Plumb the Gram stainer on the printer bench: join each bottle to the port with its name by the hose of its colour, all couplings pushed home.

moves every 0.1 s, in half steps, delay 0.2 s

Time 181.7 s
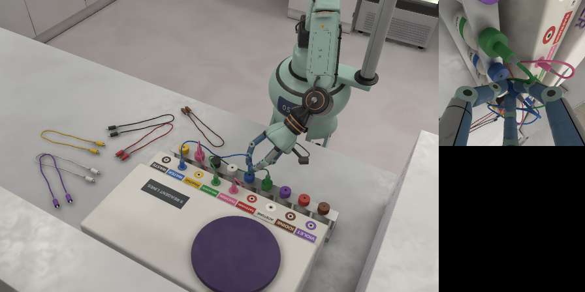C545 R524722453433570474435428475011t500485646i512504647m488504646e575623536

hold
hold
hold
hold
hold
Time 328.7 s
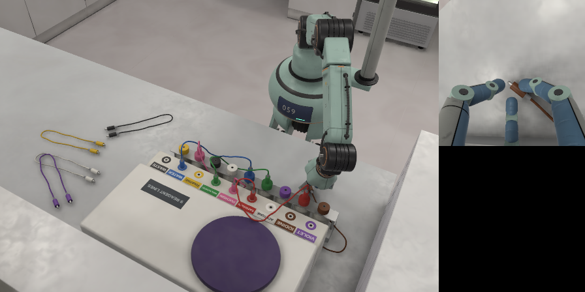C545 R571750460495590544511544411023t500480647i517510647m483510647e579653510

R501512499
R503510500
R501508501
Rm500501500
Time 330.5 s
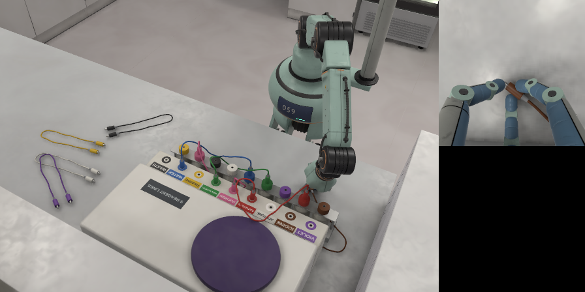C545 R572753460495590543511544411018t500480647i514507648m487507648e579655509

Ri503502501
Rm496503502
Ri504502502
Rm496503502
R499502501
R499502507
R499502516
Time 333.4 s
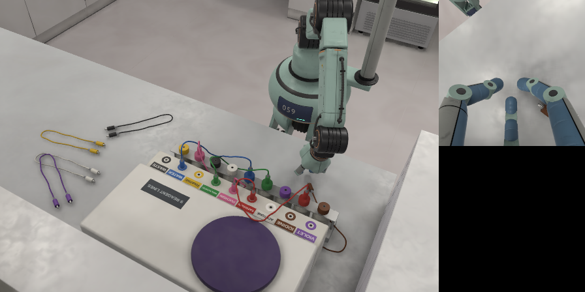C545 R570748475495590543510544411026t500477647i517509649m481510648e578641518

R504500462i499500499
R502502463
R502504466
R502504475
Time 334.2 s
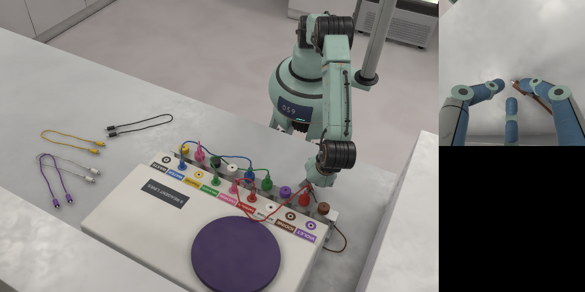C545 R571748461495590544510544411025t500480647i518510647m482510647e579652511

hold
R501502501
R501504501500498500500
R501506501500496500500
R500510503500494500500
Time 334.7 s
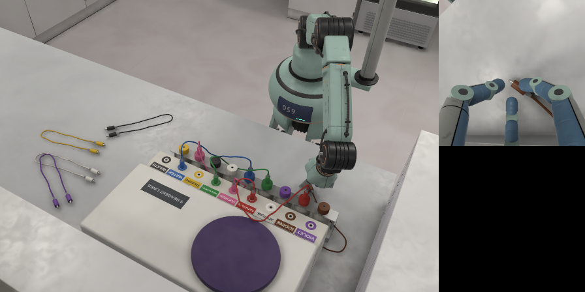C545 R571748460495590543510544411024t500480647i518510647m483510647e579652510

R500512503
R501512501500496500500
R500510500
R500508500
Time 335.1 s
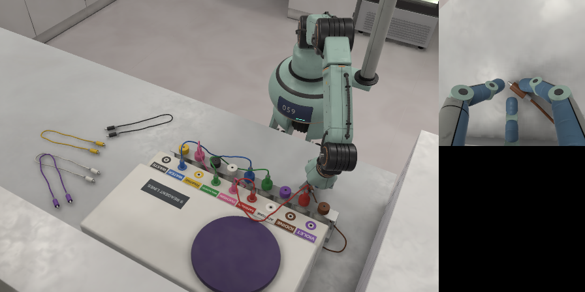C545 R571751461494590543513544411024t500480647i518510647m483510647e579653510

R500506500
hold
hold
Ri497499500m502499500
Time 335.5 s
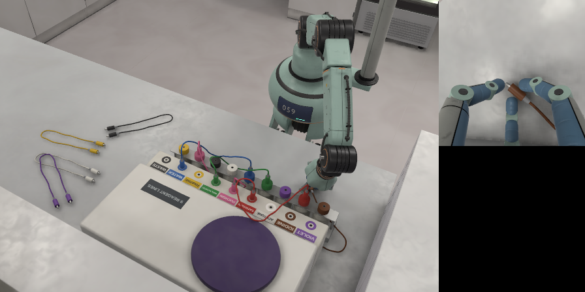C545 R572752461493590543514544411024t500480647i518510647m483510647e580654510

Ri494497501m506497501
hold
Ri494497500m506497500
Ri493496499m507496498
Ri493496499m509495497
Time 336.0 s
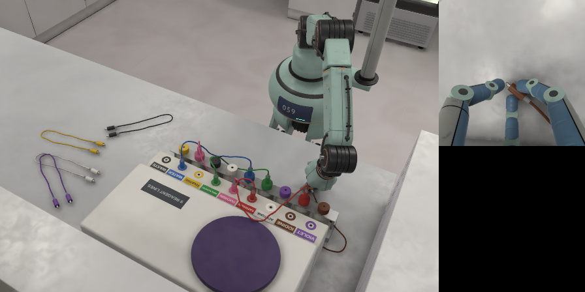C545 R572752461493590543514544411018t500480647i513508648m487508648e580654510

hold
Ri491497498m509497497
Ri490498497
Rm507499498
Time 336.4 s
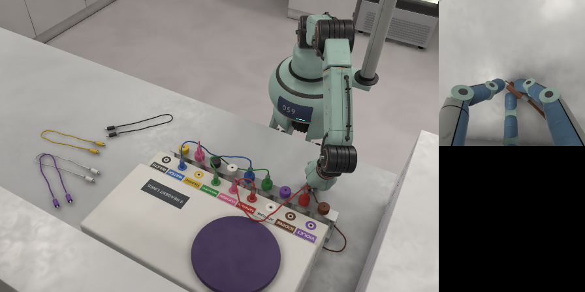C545 R572752461493590543514544411014t500480647i513505649m489504648e580654510

Ri490498496
hold
Rt500501500i494499496m507499496
Ri491498495m510498495
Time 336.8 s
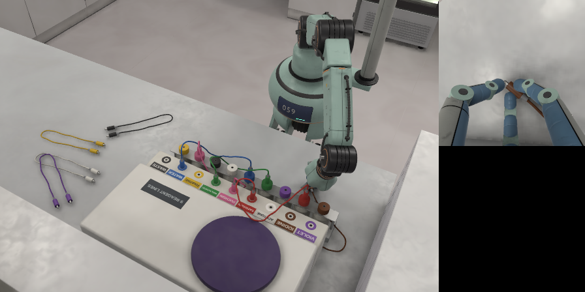C545 R572752461493590543514544411014t500480647i512505650m489504649e580654510

hold
Rm509499496
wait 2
Rm508499497
hold
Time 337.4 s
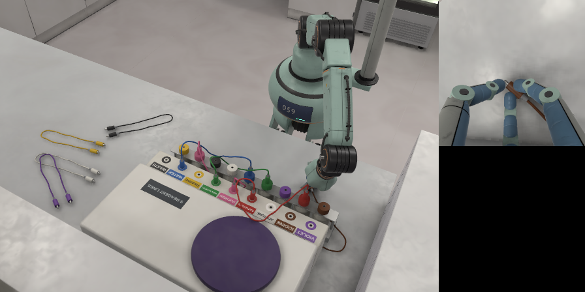C545 R572752461493590543514544411013t500481647i512504649m489503648e580654510

hold
hold
R499498507
R497498514
R496500524
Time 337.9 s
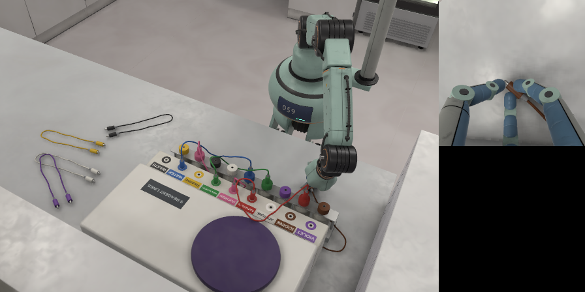C545 R572752461493590543514544411013t500481647i512504648m489503648e580654510

R496500530
R496498533
R496498535
R495500534
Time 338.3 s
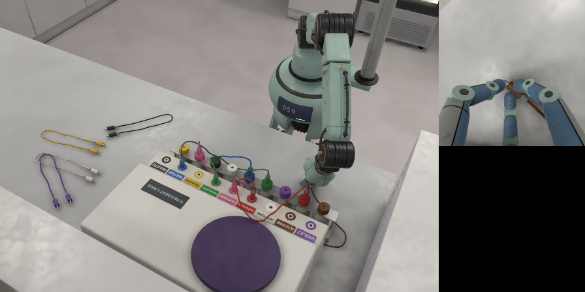C545 R571752466493590543514544411013t500481647i512504648m489503648e579649512

R493500533
R493500530
R496500527
R498500523
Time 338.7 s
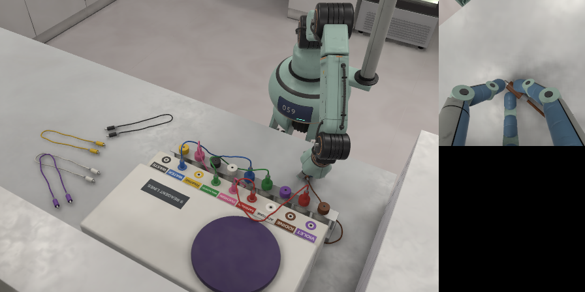C545 R570752473493590543514544411013t500481647i512504648m489503648e578644516

R497500514
R499502507
Ri493499497
hold
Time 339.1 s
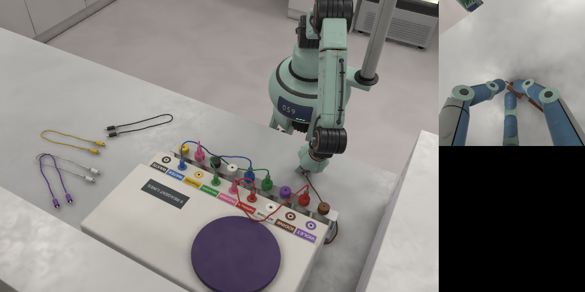C545 R569752478493590543514544411011t500481647i511504648m490503648e578640518

hold
Ri497500499m504500499
R500498500i500500501m500499500
R500494500t500498500i502501500m498501500
R500492500504500501500t500495500i503502500m496502500
R501488499514500503500i508505499m491507499
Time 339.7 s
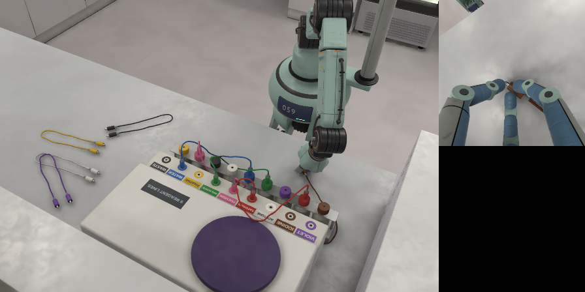C545 R569752478493590543514544411012t500481647i511504648m490503648e578640518

R503486494524500504500t500499500i507505499m493506499
R503490491530500504500t500503500i504504499
R501496493530500504500m499502500
R501500496528500505500m500501500
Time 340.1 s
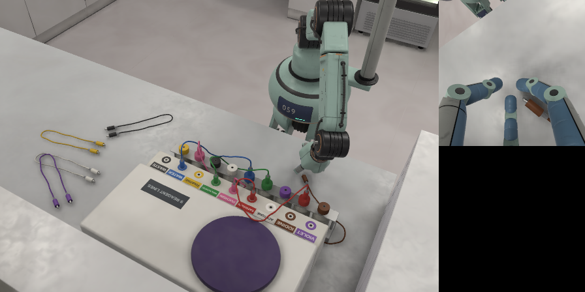C545 R569749478492585552513553416024t500476647i517508647m484508647e578644515

R501502499527500504500
R501502499521500504500
R500502497514500503500
hold
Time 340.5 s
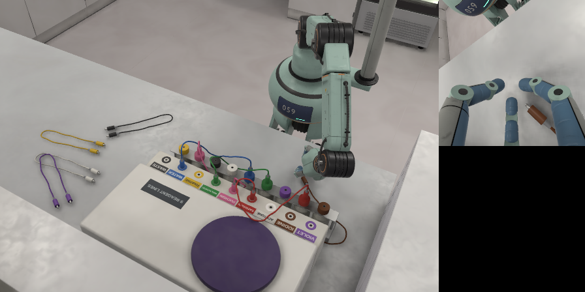C545 R569748477490572569511570429024t500480647i518510647m482510647e579657508

R500500500503500500500
hold
hold
R500500494500498500500
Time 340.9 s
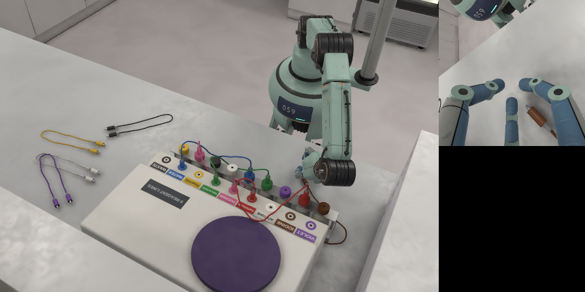C545 R569748477489567573510574434024t500480647i518510647m482510647e580662506

R500500489500496500500
R500500480500494500500
R500500475500494500500
R501500473500492500500
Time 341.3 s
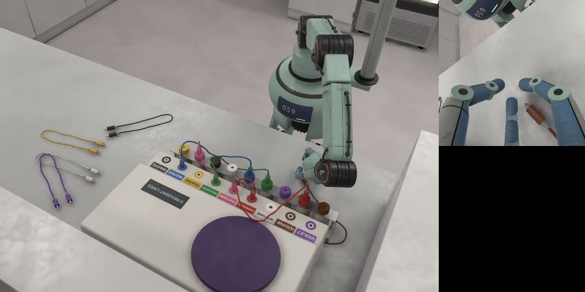C545 R569748476488567573511574434024t500480647i518510647m482510647e580663505

R498500473500492500500
R497502475500494500500
R497504477500494500500
R498502484499494501500
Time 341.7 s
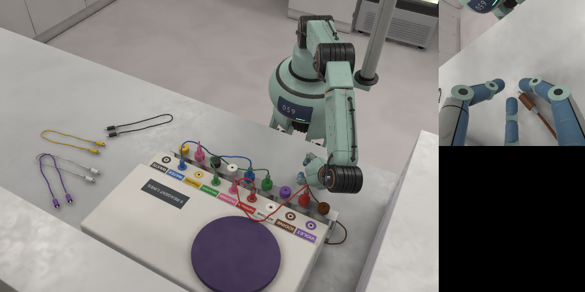C545 R569748470484567573515574435024t500480647i518510647m482510647e582669503

R498502490
R500500494500498500500
hold
hold
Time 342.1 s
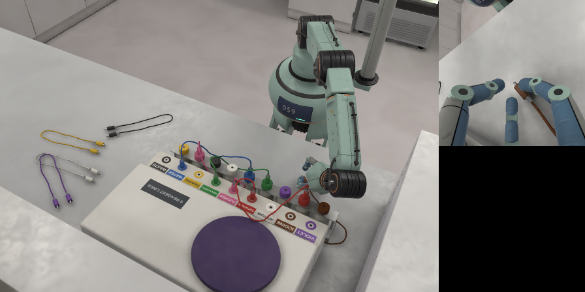C545 R569748466481567572517574435024t500480647i518510647m482510647e583674502

hold
R500502500
R499504499
R499508499
R500510500500502500500
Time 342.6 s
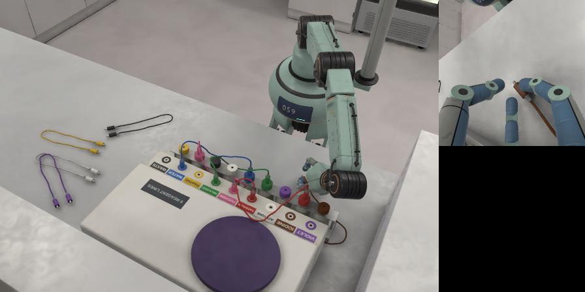C545 R569748466481567572517574435024t500480647i518510647m482510647e583674502

R500510500
R499510499
R499512499
R500512500
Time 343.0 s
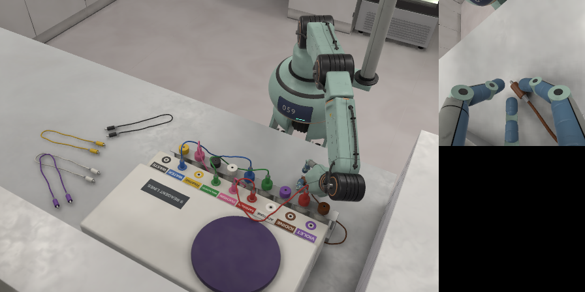C545 R569750466482567572517574435024t500480647i518510647m482510647e583676501

R500508500
R501506501
hold
R500504500i500501500
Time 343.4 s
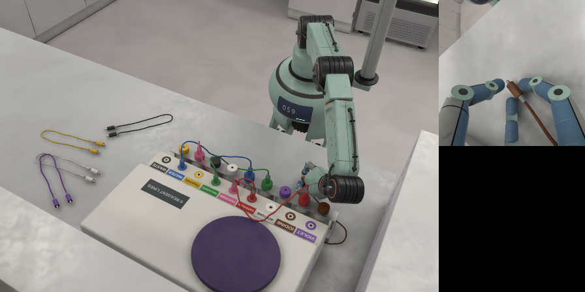C545 R569753466482567572517574435024t500480647i518510647m483510647e582678501

hold
R499502501m500502500
hold
Ri500503501
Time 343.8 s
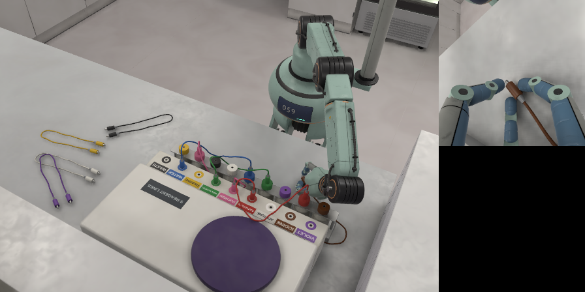C545 R569753466482567572517574435023t500480647i517508646m483508646e583678501

Ri493498501m506498501
hold
Ri494499500
Ri499502501m502501501
Ri500503501m501503501
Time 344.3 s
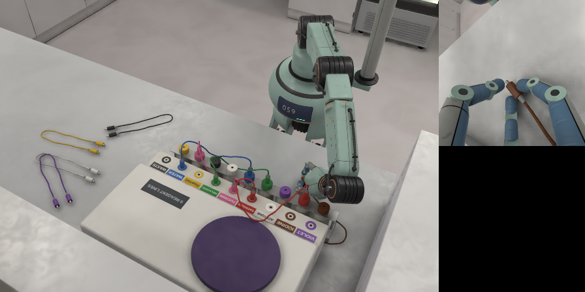C545 R569753466482567572517574435018t500480647i514507647m486507647e582678501

hold
Ri500503501m500503501
Ri501503501m499503501
hold
Ri502503501m498503501
Rm498504501
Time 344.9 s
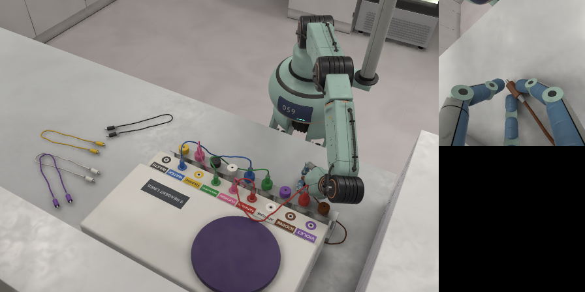C545 R568753466482567572517574435018t500480647i514507648m486507648e582678501

Ri503504502m497504502
hold
Rt500505500i488494495m511494495
Ri487494493m513494493
hold
Ri489498495m511498495
Ri490500496m511500496
hold
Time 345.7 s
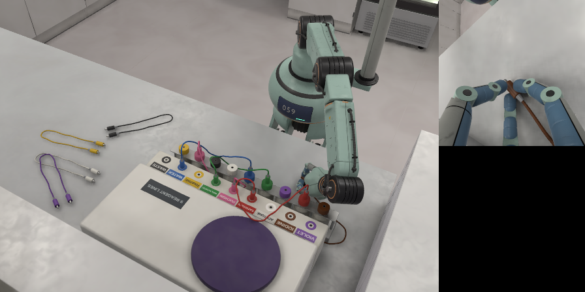C545 R568753466482567572517574435011t500484647i512503647m487504647e582678501

hold
hold
hold
hold
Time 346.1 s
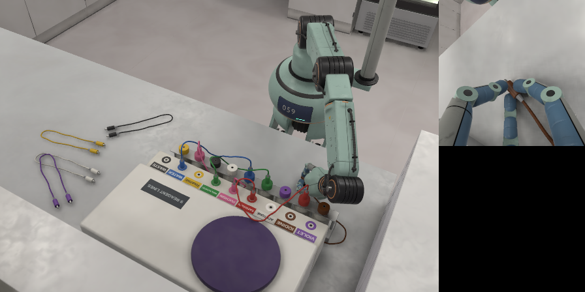C545 R568753466482567572517574435012t500485647i512504647m488504647e582678501

R500496500
R500492500
R500482500494500503500
R500472500490500504500
R503452500483502506500
R506436500476502507500
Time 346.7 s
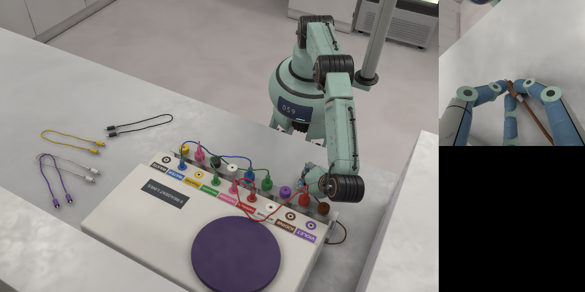C545 R568751466481568571516573434012t500485647i512504647m488504647e583675502

R507428496470502508500
R508430491469502506500
R510430490466502506500
R513430490466502506500
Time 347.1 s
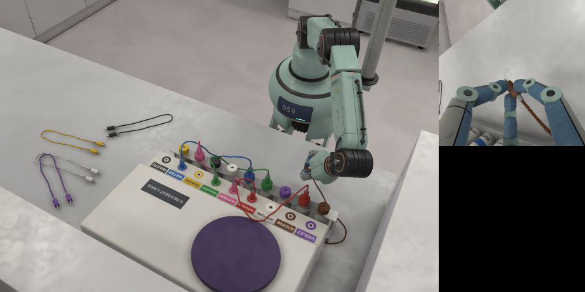C545 R569739465478578559512562422012t500485647i512504647m488504647e584656508

R517432486466502503500
R521436481467502502500
R522438477467502502500
R524438473466502500500
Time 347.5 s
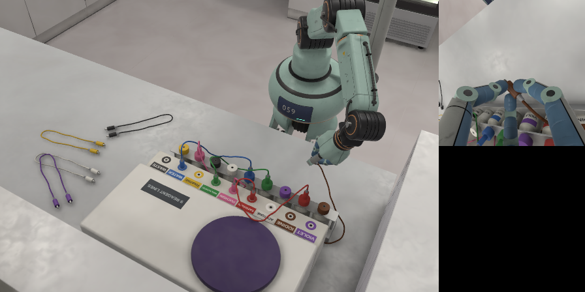C545 R572724462475589537508540409012t500485647i512504647m488505647e585637520

R524440473466502498500
R522444474467502499500
R524446473469502498500
R525446469470500496500
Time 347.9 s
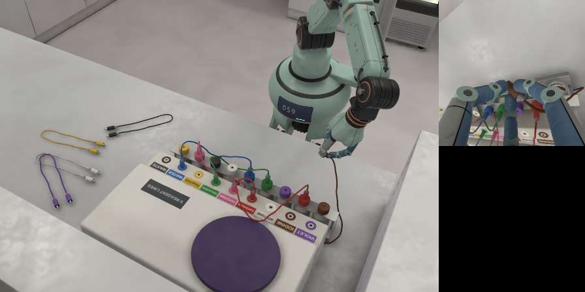C545 R577711456475596514507516402012t500485647i512504647m488505647e587626530

R522446463470500496500
R522450460470502496500
R499502501500500500500
hold
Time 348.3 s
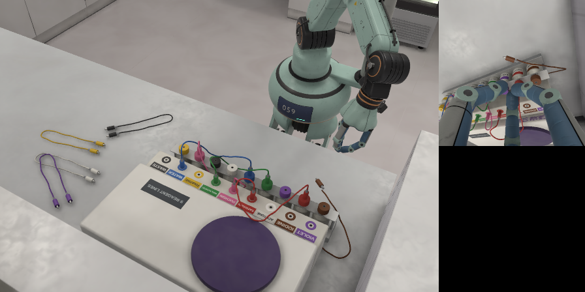C545 R582699448477597492506493400004t500485647i507504645m494504645e588620538

hold
hold
hold
hold
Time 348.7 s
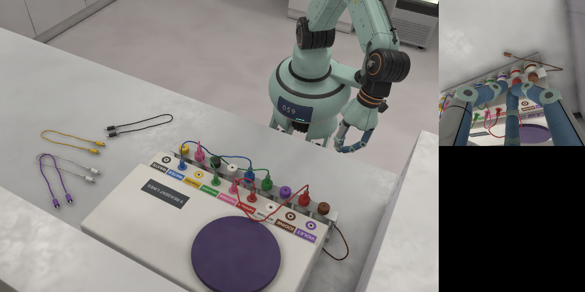C545 R582699448477597492506493400004t500485647i507504645m494504645e588620538

hold
hold
hold
hold
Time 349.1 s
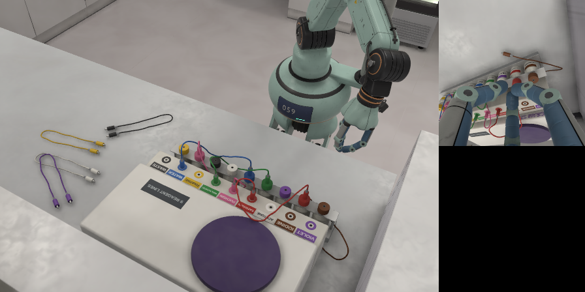C545 R582699448477597492506493400004t500485647i507504645m494504645e588620538

hold
hold
hold
hold
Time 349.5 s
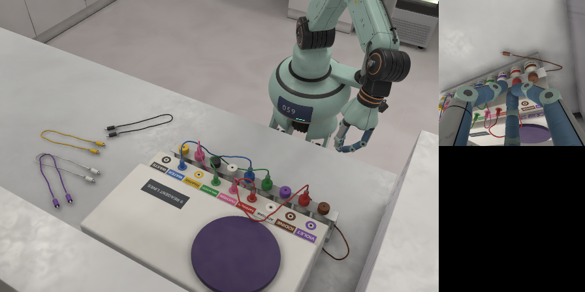C545 R582699448477597492506493400004t500485647i507504645m494504645e588620538

Rt500501500i500501500m501500500
R500500500500504494500t500495500i511506502m489506502
R499500501498510490500
R494502503496518485500
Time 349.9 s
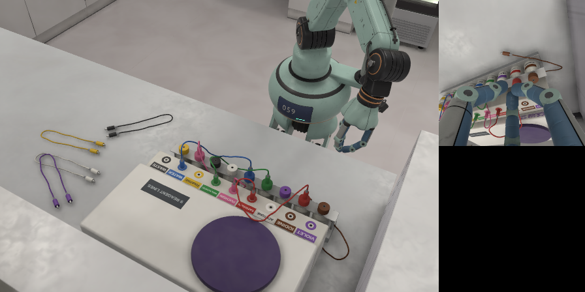C545 R582699448478597492506493400005t500485647i507504645m494505645e588620538

R493502504494522477500
R494504506495524476500
R493504504494524477500m499500500
R493504504494524477500
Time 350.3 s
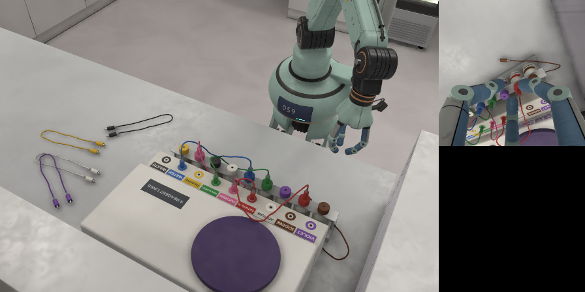C545 R582700449490599491491490401023t500480647i517510647m483510647e585619539

R493504504495526476500
R494506506497526477500
R493506504495526479500
R493506504497526477500
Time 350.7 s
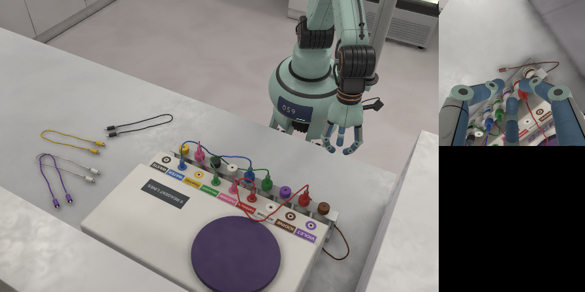C545 R581701450505599488470490405024t500480647i517510647m483510647e582618541

R494504503497526477500
R494506503498526479500
R493506504498526479500
R494508506498526479500
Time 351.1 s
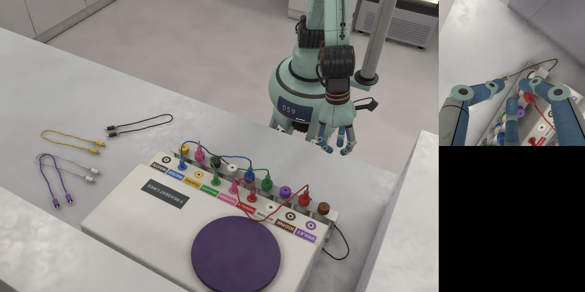C545 R580702450518597483450494413024t500480647i517510647m483510647e578617544

R494508503498526479500
R494508503500526480500
R494508503500528480500
R494510503500528480500
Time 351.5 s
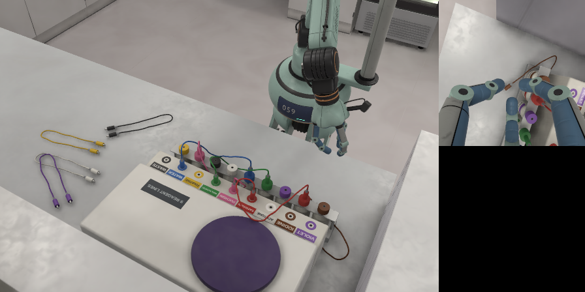C545 R579703451530593477434503425024t500480647i517510647m483510647e576616545

R494510503500528480500
R494510503500528480500
R494510503501528482500
R496510504503528480500
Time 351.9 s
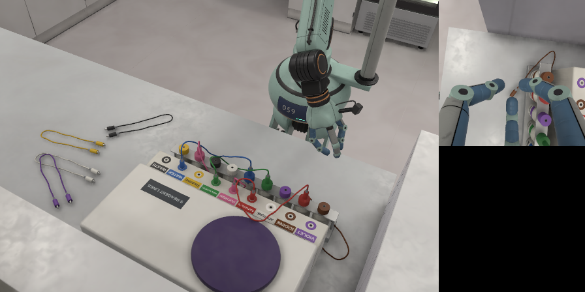C545 R578705451538588470420514441024t500480647i517510647m483510647e574615547

R494510503503528480500
R494512503504526482500
R496514501504528482500
R496514501503528483500
